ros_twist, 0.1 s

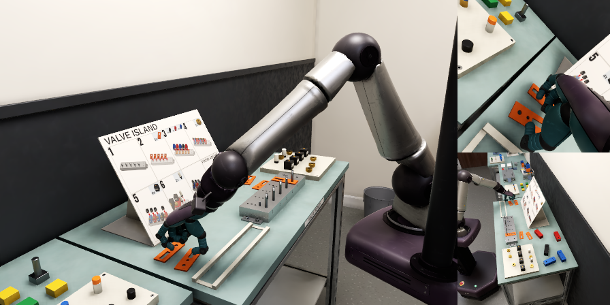R 323 508 25, 0 0 -100, 83 56 0, 27, tips 16 18 106, 16 76 107, 7 43 74, -10 41 66, -22 39 60. Base. Camera -300 829 472, 77 -57 -29, -60 -80 -3

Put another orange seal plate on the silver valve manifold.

twist: {linear: {x: -0.001, y: -0.005, z: -0.009}, angular: {x: 0.05, y: 0.02, z: -0.05}}
gripper: {position: 0.027}
thumb: {thumb_x: 0.000, thumb_y: 0.000, thumb_z: 0.000}
index: {index_x: 0.000, index_y: 0.000, index_z: 0.000}
middle: {middle_x: 0.000, middle_y: 0.000, middle_z: 0.000}
ring: {ring_x: 0.000, ring_y: 0.000, ring_z: 0.000}
little: {little_x: 0.000, little_y: 0.000, little_z: 0.000}
cmd_vel: {linear: {x: 0.000, y: 0.000}, angular: {z: 0.00}}
